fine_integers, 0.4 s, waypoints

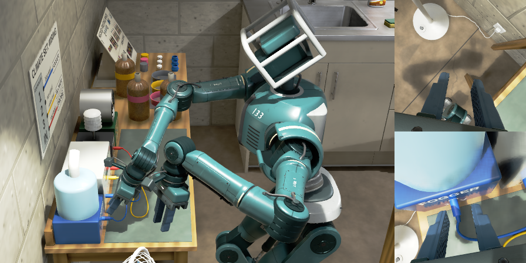R 567 107 85, 51 -4 -86, -7 -100 0, 30. L 405 384 251, 23 13 -97, 49 -87 0, 30. Base. Camera 378 1468 1162, -5 -86 -51, -100 4 2
56739,10654,8493,30074,-1010,8341,3049,40518,38410,25086,-29503,-7809,-3883,3013,0,0,0

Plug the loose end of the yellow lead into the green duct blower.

53613,3229,11244,28111,-7405,7714,3049,40533,38411,25078,-29499,-7808,-3886,3013,-4,-6,-2
